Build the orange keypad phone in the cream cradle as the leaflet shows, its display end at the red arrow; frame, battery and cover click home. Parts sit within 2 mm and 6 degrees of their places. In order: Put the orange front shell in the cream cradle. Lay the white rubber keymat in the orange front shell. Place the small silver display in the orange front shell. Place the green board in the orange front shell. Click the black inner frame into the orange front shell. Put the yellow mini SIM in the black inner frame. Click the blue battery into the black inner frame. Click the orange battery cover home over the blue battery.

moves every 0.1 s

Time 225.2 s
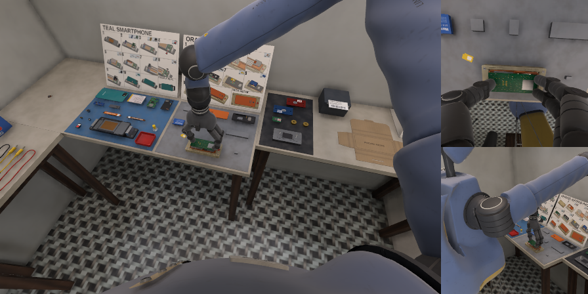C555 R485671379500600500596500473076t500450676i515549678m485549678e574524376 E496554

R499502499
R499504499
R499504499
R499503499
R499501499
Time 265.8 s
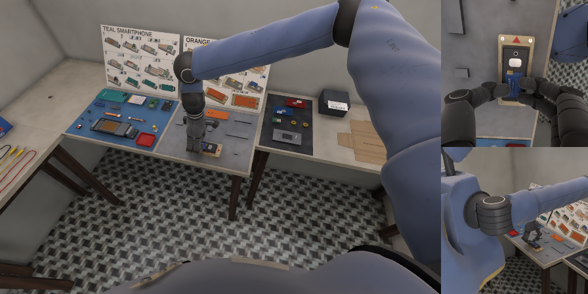C555 R479677380500600500474500403010t500483657i515515658m485515658e579554378 E496554

R499501499
R500502499
R500502499
R499501499
Rt500499500
R499500499
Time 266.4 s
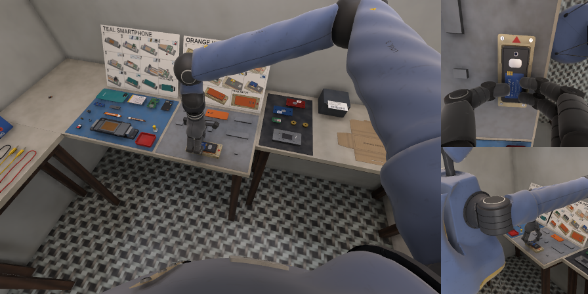C555 R479678380500600500474500403015t500480659i515518660m485518660e579554378 E496554

Ri500501500m500501500e500500500
hold
hold
R499498499
R500494500t500495500i500506500m500506500
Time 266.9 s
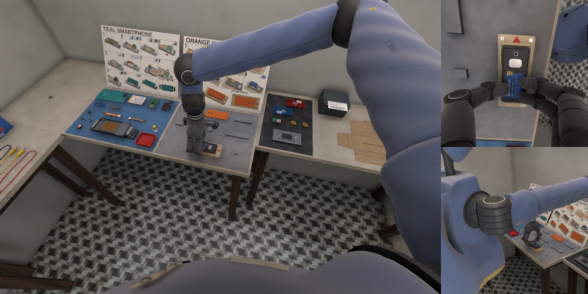C555 R479679380500600500474500403016t500480658i515518660m485518660e579554378 E496554

R501489505t500486500i500514500m500514500
R504485512t500485501i500515500m500515500
R509486527i500510500m500510500
R514489540e511490498
R517494548e509489498
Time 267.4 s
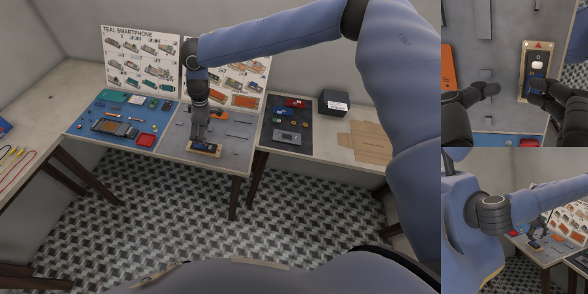C555 R484673393500600500474500403048t500464659i515534660m485534660e583549377 E496554

R518497550t500500499e502479499
R518498551e501480499
R517497551e499490500
R518504550501501500500e500503500
R518505549
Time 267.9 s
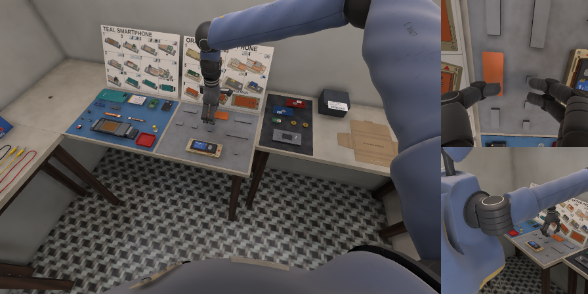C555 R495673421500600499473499404047t500464658i515534660m485534660e583542377 E496554

R514510537
R508507525
R503505511
hold
hold
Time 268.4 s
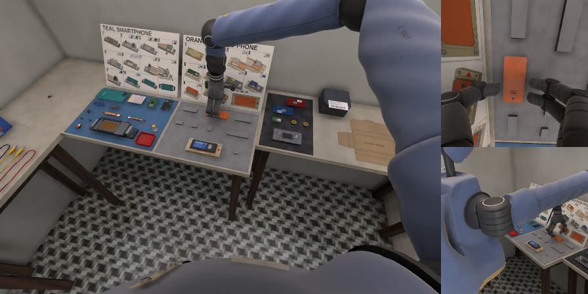C555 R498676430500600500473500404047t500464658i515534660m485534660e582544377 E496554

hold
R499504499
R499510500
R499512500
R499511499
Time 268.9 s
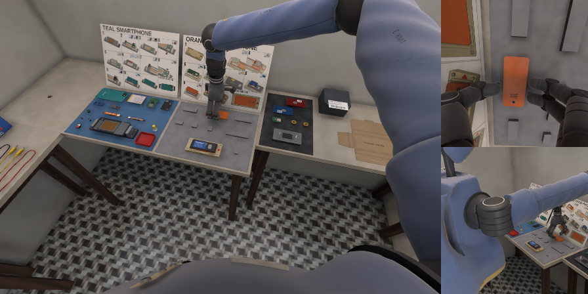C555 R498680430500600500473500404047t500464658i515534660m485534660e581547377 E496554

R499510498
R499508498
hold
hold
Rt500503500i500496500m500496500
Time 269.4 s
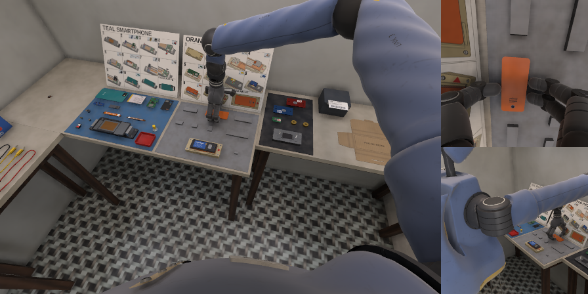C555 R498683430500600500473500404047t500464658i515534660m485534660e580549377 E496554

Rt500504500i500495500m500495500
Ri500495500m500495500
Rt500506500i500495500m500495500
R499499499t500502500i500499500m500499500
Rt500504498i500498499m500498499
Rt500506497i500496498m500496498
Rt500507497m500495498
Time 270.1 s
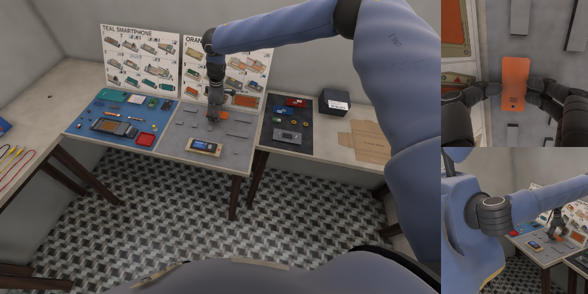C555 R498683430500600500473500404040t500468659i515530660m485530660e580549377 E496554

Ri500495498
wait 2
R499496499
R499491499
R498482497500496500500
R498474492500489500500
R496475485500476499500
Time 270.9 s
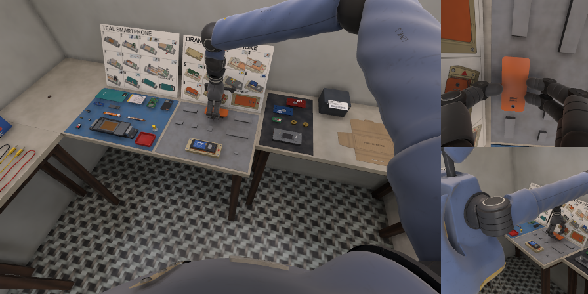C555 R497677429499600500480500402040t500468659i515530660m485530660e582544377 E496554

R494481478500464499500e496476499
R493489475500458500500e494478499
R493493475500456500500e494481499
R493497474500455500500e493484499
R492498474500455500500e492484499
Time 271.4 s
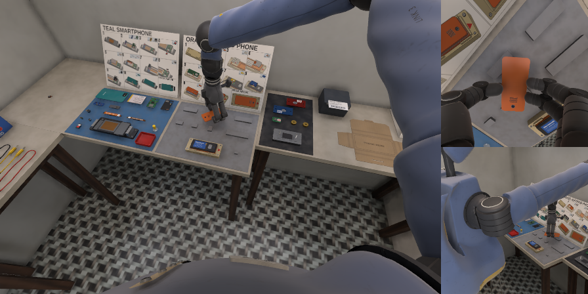C555 R494671417500600501552501414040t500468659i515530660m485530660e580532376 E496554

R493499474499456500500e490485499
R493498474499456500500e489485499
R493499474500456500500e491483498
R492499473500455500500
R492498473500455500500
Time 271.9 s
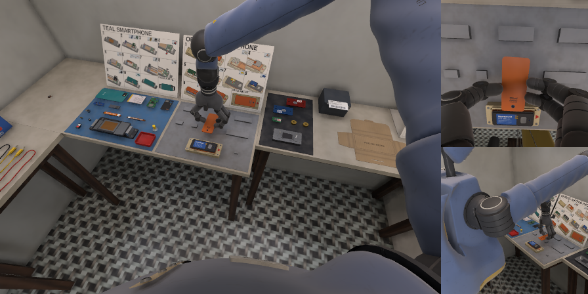C555 R491671404500600501598500479040t500468659i515530660m485530660e575522375 E496554

R493498474499455500500
R493499474499456500500e497499500
R493499474500456500500e498503501
R493500474500456500500e492496500
R492500474500455500500e484487498
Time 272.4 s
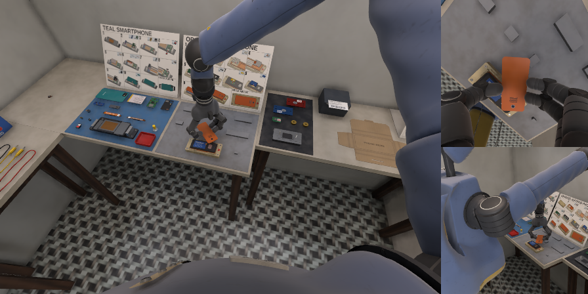C555 R487671390500600500582500557040t500468659i515530660m485530660e571517374 E496554

R492503473500455500500
R493504475500457500500
R495506481499467500500
R496507487499478500500
R498504493500489500500
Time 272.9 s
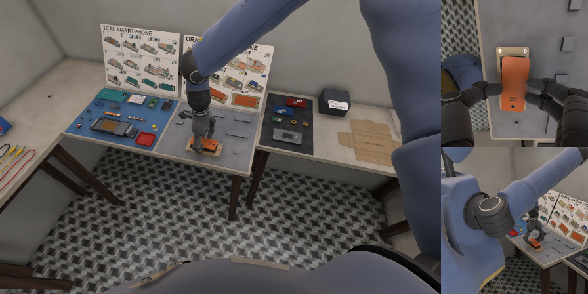C555 R484674380500600500529501596040t500468659i515530660m485530660e563513374 E496554

hold
hold
hold
R499500499
R500503499
R500504499
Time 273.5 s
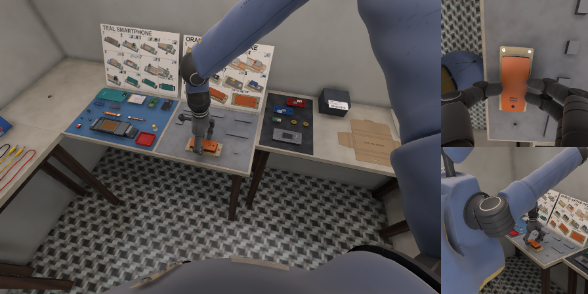C555 R484675379500600500526500597040t500468659i515530660m485530660e562513374 E496554

R500504499
R499503499
hold
R499501499
hold
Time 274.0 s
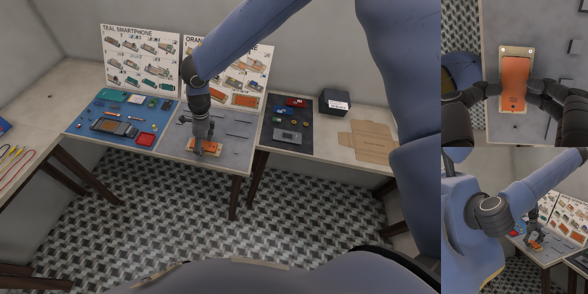C555 R484677379500600500526500597040t500468659i515530660m485530660e562515374 E496554

R500501499
hold
R499501499
R499499499
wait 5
Rt500504498i500497499m500497499
Rt500501500i500499500m500499500
Rt500499500i500501500m500501500
Rt500497500i500503500m500503500
hold
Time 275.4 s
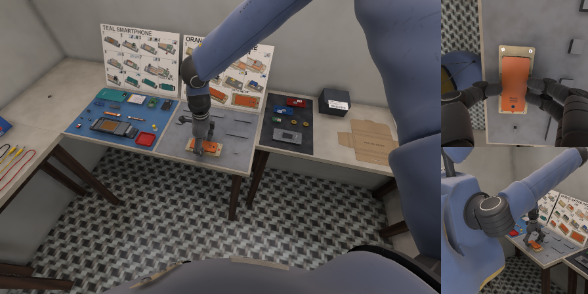C555 R484677379500600500526500597042t500467659i515531660m485531660e562515374 E496554

hold
Ri500501500m500501500
Rm500501500
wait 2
R500492499t500496505i500509510m500508510
R499485499t500491514i500509515m500509515
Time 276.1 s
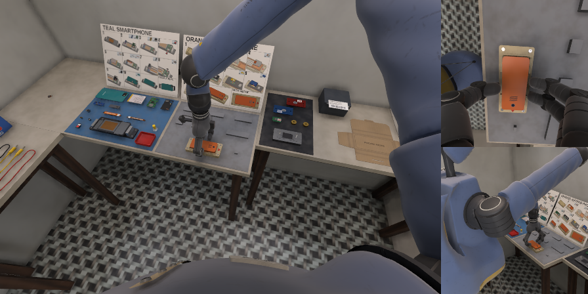C555 R484676379500600500526500597054t500462662i515538666m485538666e562514374 E496554

R498475497t500489515
R497468492i500504507m500504507
R496463488i500503503m500503503
R496465484500499499500t500498501
R495472486t500501499
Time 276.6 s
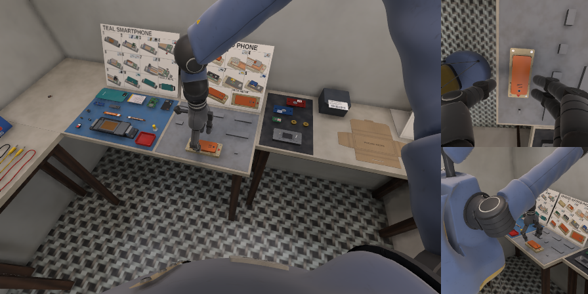C555 R483659374500600500525500597071t500452676i515545677m485546677e565503370 E496554

R496481488t500501499
R497491493
hold
hold
hold
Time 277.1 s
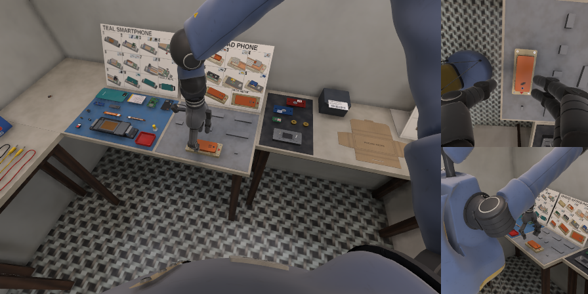C555 R482656372500600500525500597070t500453675i515545677m485546677e565499369 E496554

hold
hold
hold
hold
hold
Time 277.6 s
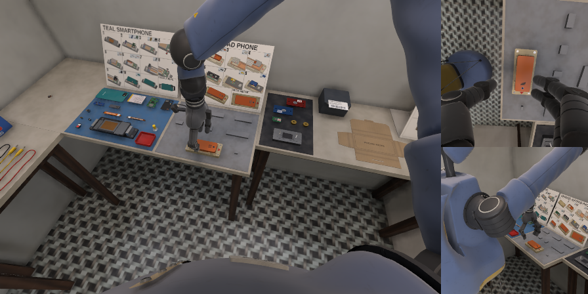C555 R482656372500600500525500597070t500453675i515545677m485546677e565499369 E496554

hold
hold
hold
hold
hold
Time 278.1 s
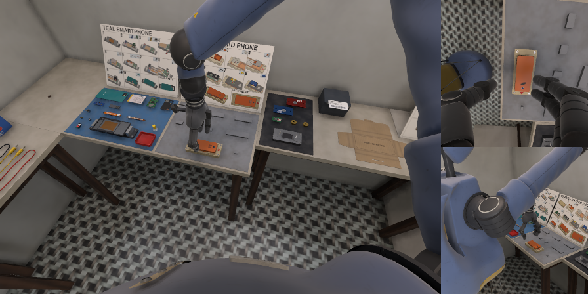C555 R482656372500600500525500597070t500453675i515545677m485546677e565499369 E496554

done
